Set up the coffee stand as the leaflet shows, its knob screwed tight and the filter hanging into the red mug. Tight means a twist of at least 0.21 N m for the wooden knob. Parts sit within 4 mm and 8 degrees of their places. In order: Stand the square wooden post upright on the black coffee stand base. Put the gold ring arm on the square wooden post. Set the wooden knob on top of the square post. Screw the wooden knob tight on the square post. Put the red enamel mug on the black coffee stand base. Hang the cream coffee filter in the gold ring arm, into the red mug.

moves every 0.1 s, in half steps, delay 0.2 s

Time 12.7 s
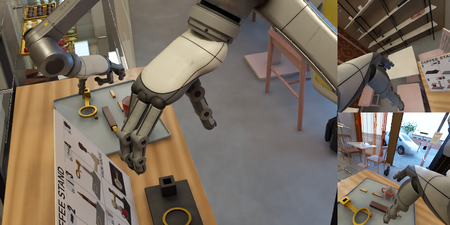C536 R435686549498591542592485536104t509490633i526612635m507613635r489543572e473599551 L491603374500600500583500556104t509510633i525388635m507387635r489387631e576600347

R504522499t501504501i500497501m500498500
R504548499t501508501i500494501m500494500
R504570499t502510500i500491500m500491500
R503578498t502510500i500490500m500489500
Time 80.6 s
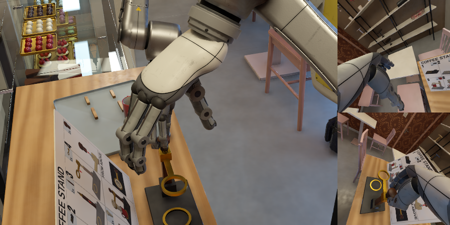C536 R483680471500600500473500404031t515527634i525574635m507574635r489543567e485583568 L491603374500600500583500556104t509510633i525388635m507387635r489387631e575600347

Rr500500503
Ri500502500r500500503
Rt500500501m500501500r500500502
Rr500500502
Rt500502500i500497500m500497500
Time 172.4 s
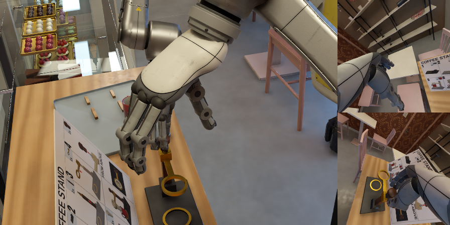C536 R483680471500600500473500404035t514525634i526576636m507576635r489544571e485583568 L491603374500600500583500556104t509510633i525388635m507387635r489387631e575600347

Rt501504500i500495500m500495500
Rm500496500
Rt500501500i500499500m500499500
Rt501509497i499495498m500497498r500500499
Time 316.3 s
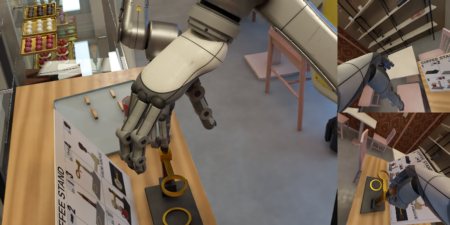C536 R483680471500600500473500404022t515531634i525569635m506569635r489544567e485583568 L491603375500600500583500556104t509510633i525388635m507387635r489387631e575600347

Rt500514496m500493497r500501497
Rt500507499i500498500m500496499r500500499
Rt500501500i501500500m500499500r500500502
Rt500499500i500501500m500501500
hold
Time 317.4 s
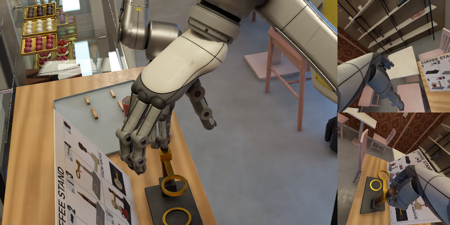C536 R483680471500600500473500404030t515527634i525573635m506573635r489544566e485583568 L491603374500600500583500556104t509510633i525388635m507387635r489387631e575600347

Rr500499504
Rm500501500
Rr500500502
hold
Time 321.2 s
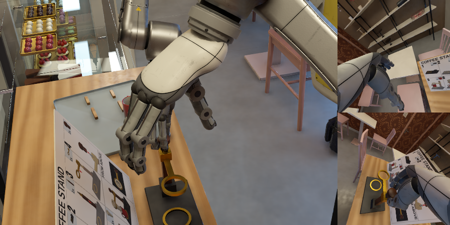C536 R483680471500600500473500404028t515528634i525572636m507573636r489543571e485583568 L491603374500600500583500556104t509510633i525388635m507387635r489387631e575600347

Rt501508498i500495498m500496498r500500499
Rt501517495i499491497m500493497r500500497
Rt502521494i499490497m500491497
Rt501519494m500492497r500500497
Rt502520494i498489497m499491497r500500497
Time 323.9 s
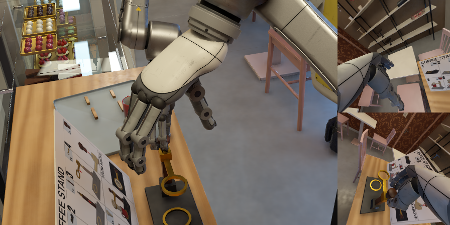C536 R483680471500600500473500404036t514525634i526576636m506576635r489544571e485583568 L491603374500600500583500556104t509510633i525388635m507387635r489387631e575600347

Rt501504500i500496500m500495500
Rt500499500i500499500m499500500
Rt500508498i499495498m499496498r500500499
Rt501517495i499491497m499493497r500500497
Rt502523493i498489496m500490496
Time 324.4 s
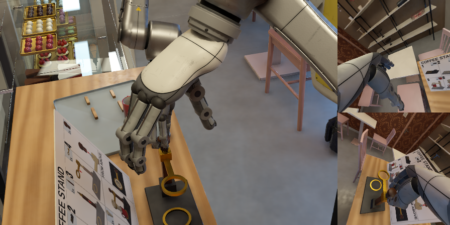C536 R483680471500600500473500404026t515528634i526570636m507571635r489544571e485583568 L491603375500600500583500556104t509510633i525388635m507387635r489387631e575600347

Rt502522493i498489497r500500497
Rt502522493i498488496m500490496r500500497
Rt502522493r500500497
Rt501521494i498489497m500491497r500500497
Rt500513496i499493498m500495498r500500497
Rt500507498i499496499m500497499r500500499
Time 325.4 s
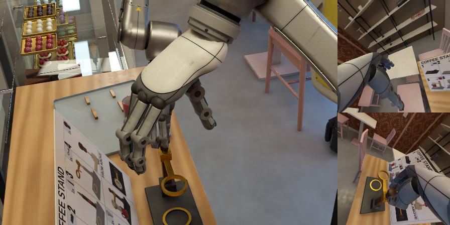C536 R483680471500600500473500404025t515529634i526569635m507570635r489544566e485583568 L491603374500600500583500556104t509510633i525388635m507387635r489387631e575600347

Rt500500499i500501500m500501500
Rt499496500i500505500m500505500
Rt499495500i500506500m500506500r500500502
Rr500500504
Rt500499500
Ri500501500r500500503
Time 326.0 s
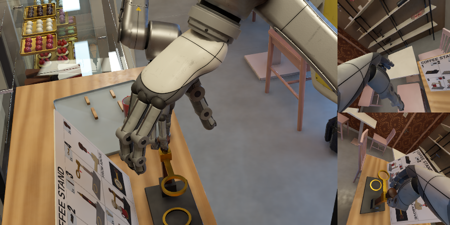C536 R483680471500600500473500404036t514524634i526575635m507576635r489544568e485583568 L491603374500600500583500556104t509510633i525388635m507387635r489387631e575600347

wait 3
Rt500502501i500496500m500497501
Rt501504501i500495500m500496501
Ri500495500m500495500
Rt501505500i500495500m500494500
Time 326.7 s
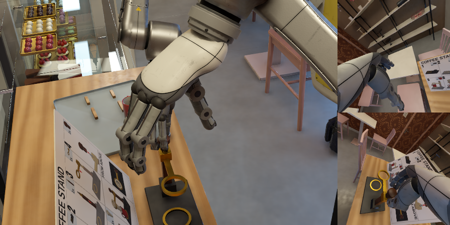C536 R483680471500600500473500404035t514525634i526576636m507576635r489544571e485583568 L491603374500600500583500556104t509510633i525388635m507387635r489387631e575600347

Rt500503499i500498499m500498499
Rt501511497i499495498m500495498r500500498
Rt502518495i499492498m500493497r500500497
Rt502522493i498490497m500490496r500500497
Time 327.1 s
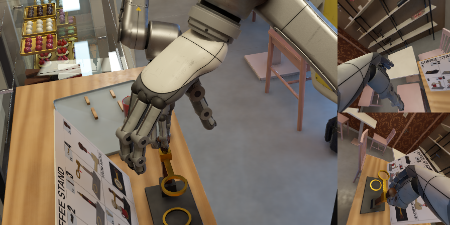C536 R483680471500600500473500404024t515530634i526570635m507570635r489544571e485583568 L491603375500600500583500556104t509510633i525388635m507387635r489387631e575600347

Rt502522493i498490497r500500497
Rt502522493i498489497m499490496r500500497
Rt502521493i499490497r500500497
Rt501520494r500500497
Rt501519494i499491497m500492497r500501497
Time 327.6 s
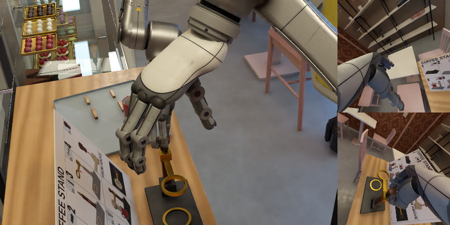C536 R483680471500600500473500404022t515531634i525569635m507569635r489544566e485583568 L491603375500600500583500556104t509510633i525388635m507387635r489387631e575600347

Rt500510498i499496499m500496499r500500499
Rt500501500i499500500m500501500r500500502
Rt500499500i500501500
Ri500501500m500501500
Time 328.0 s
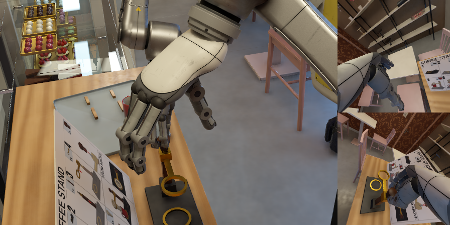C536 R483680471500600500473500404022t515531634i526569635m506569635r489544564e485583568 L491603375500600500583500556104t509510633i525388635m507387635r489387631e575600347

Rt500500499i500501500m500501500
Rt500500499i500501500m500501500
Rt499496500i500505500m500505500
Rt499495500i500505500r500499503
Ri500505500r500499504
Rt500499500m500502500r500500504
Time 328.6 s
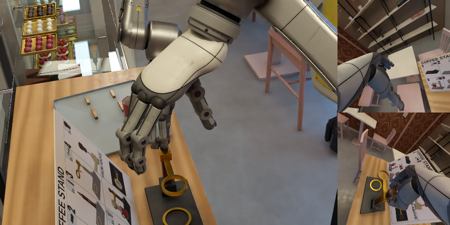C536 R483680471500600500473500404030t515527634i526573635m506574635r489544566e485583568 L491603374500600500583500556104t509510633i525388635m507387635r489387631e575600347

Rr500500503
hold
hold
hold
Rt500503500i500497500m501497500
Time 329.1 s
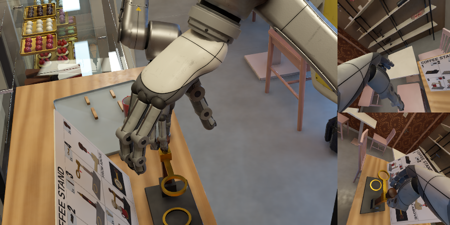C536 R483680471500600500473500404036t514525634i526576635m506576635r490543571e485583568 L491603374500600500583500556104t509510633i525388635m507387635r489387631e575600347

Rt501504500i500496500m501496500
Ri500496500m500496500
Rt500503500i500496500m500496500
Rt500503500i500496500m500496500
hold
Rt500503499m500499499
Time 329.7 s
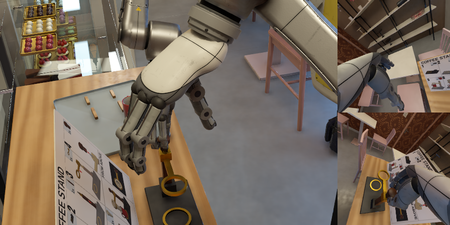C536 R483680471500600500473500404027t515529634i526571635m507571635r490543571e485583568 L491603375500600500583500556104t509510633i525388635m507387635r489387631e575600347

Rt501511497i499496499m499496498r500501497
Rt501519495i498493498m499492497r500500497
Rt501519494i498492497r500500497
Rt501515496i499493498r500500497
Rt501514496i499492498r500500497
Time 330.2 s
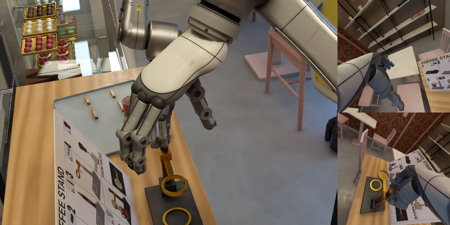C536 R483680471500600500473500404022t515531633i525569635m506570635r490543568e485583568 L491603375500600500583500556104t509510633i525388635m507387635r489387631e575600347

Rt500514496r500500497
Rt500514496r500501497
Rt500514496i499493498r500501497
Rt500507498i500497499m500497499r500500499
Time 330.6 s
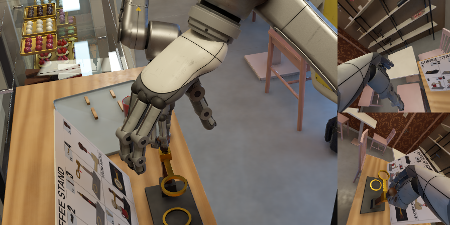C536 R483680471500600500473500404022t515531633i525569635m506569635r490543565e485583568 L491603375500600500583500556104t509510633i525388635m507387635r489387631e575600347

Rt500501500i500501500m500500501r500499502
Rt500499500m500501500
hold
Ri500501500m500501499
Rt500499500m500502500
Rt499496500i500504500m500505500
Rm500504500
Ri500504500r500500501
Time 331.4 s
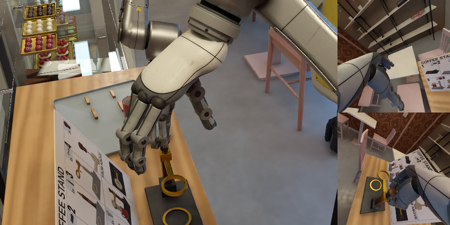C536 R483680471500600500473500404027t515528634i526571635m506572635r490543565e485583568 L491603374500600500583500556104t509510633i525388635m507387635r489387631e575600347

Rt500499500i500503500m500501500r500500503
Rr500500504
Rm501501500r500500504
Rr500500503
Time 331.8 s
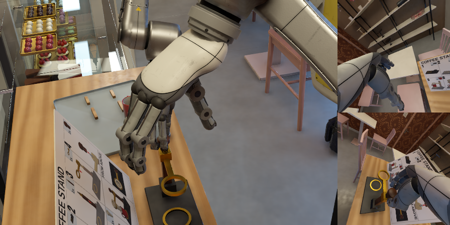C536 R483680471500600500473500404034t514525634i526576635m506575635r490543567e485583568 L491603374500600500583500556104t509510633i525388635m507387635r489387631e575600347

hold
Rt500503500i500497500m500497500
Rt501504500i500495500
Rm500496500
Rt500503500i500495500m500496500
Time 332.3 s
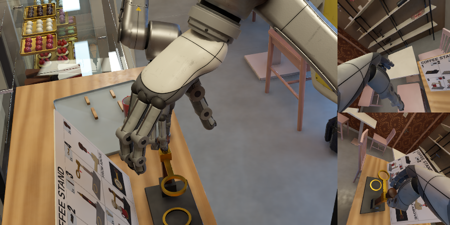C536 R483680471500600500473500404034t514526634i526576635m507576635r489543571e485583568 L491603374500600500583500556104t509510633i525388635m507387635r489387631e575600347

Rt500503500
Rt500500501m500497500
Rt500507498i499497499m500498499r500500499
Rt501516496i499493498m499494498r500500497
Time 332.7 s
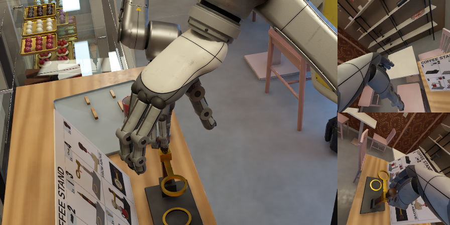C536 R483680471500600500473500404026t515529634i526569635m507571635r489543571e485583568 L491603375500600500583500556104t509510633i525388635m507387635r489387631e575600347

Rt502523492i498490496m499491496
Rt502521493i499490497r500500497
Rt502522493i498488497m500490496r500500497
Rt501522494r500500497
Rt501521493r500500497
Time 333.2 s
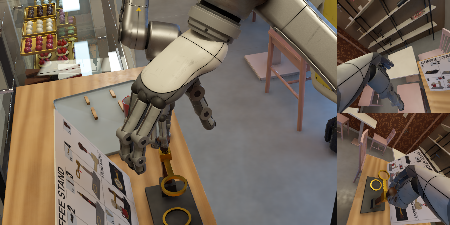C536 R483680471500600500473500404021t516532633i526569635m506570634r490543567e485583568 L491603375500600500583500556104t509510633i525388635m507387635r489387631e575600347

Rt501520494i499490497m500491497r500501497
Rt501518495i499491497m500492498r500501497
Rt500509498i499495499m500496499r500500499
Rt500501500i499500500m500500499r500499502
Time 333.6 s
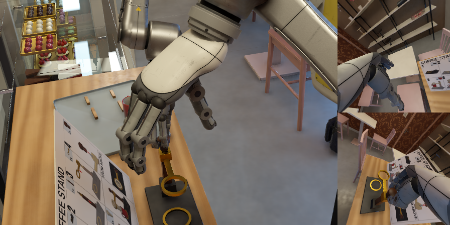C536 R483680471500600500473500404022t515531634i526568635m507569635r489544563e485583568 L491603375500600500583500556104t509510633i525388635m507387635r489387631e575600347

Rt500500499i500501500m500501499
Rt500500499i500501500
Rt500500499i500501500m500501500
Rt500499500i500501500m500501500
Rt499496500i500506499m500505500
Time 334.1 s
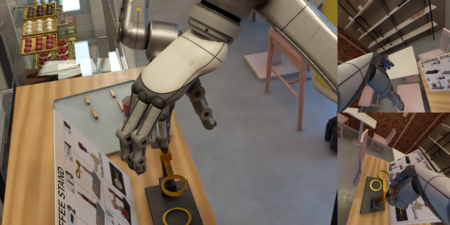C536 R483680471500600500473500404025t515529634i526570636m507571634r490543565e485583568 L491603374500600500583500556104t509510633i525388635m507387635r489387631e575600347

Rt499495501i500506500m500506501r500500503
Rt499497501r500500505
Rm500501501r500500505
hold
Rr500500502
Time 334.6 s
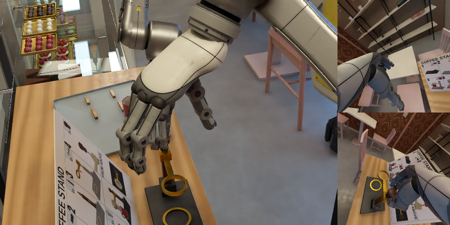C536 R483680471500600500473500404036t514524634i526576636m507577635r490543569e485583568 L491603374500600500583500556104t509510633i525388635m507387635r489387631e575600347

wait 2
Rt501505500i500496500m500496500
Rt501506500i500494500m500495500
Rt501506500i500494500m500495500
Rt500502500i500499500m500499500
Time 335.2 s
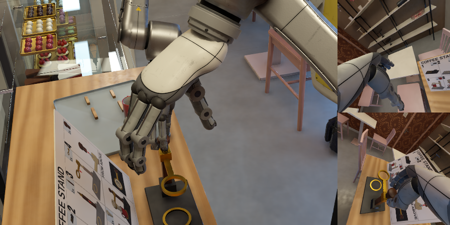C536 R483680471500600500473500404031t515527635i526574636m507574635r489543571e485583568 L491603374500600500583500556104t509510633i525388635m507387635r489387631e575600347

Rt501507498i500498499m500498499r500501499
Rt501515496i499494498m500494498r500500497
Rt502519494i499492498m500492497
Rt501519494i499492498m499492497r500500497
Rt501518494r500500497
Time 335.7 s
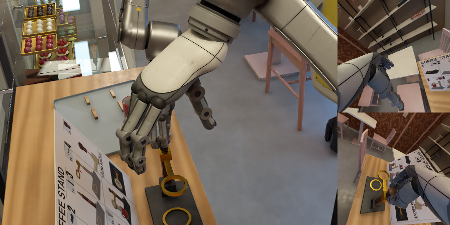C536 R483680471500600500473500404022t515532634i526570635m507570635r490543568e485583568 L491603375500600500583500556104t509510633i525388635m507387635r489387631e575600347

Rt501519494i499491497m499491496r500500497
Rt501518495m500491497r500500497
Rt501509498i499495499m500496499r500500499
Rt500501500i500501500m500501500r500500502
Rt500500499m500501500
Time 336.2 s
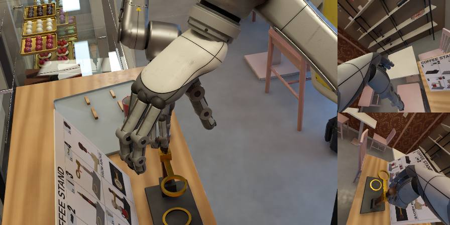C536 R483680471500600500473500404022t515531634i526569635m506570635r490543565e485583568 L491603375500600500583500556104t509510633i525388635m507387635r489387631e575600347

Ri500501500m500501500
Rt500500499i500501500m500501500
Ri500502500m500502500
Rt499497500i500505500m500505500
Rt499496500m500504500
Rm500502500
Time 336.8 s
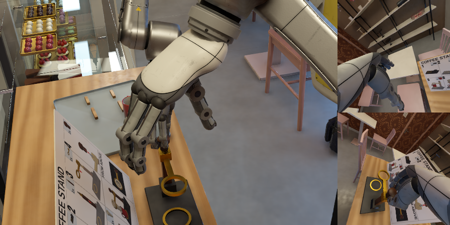C536 R483680471500600500473500404028t515529634i526573635m506573635r489543567e485583568 L491603374500600500583500556104t509510633i525388635m507387635r489387631e575600347

Rm500501500r500500501
Ri500501500r500500503
Rr500500503
Rr500500503
Rm501500500
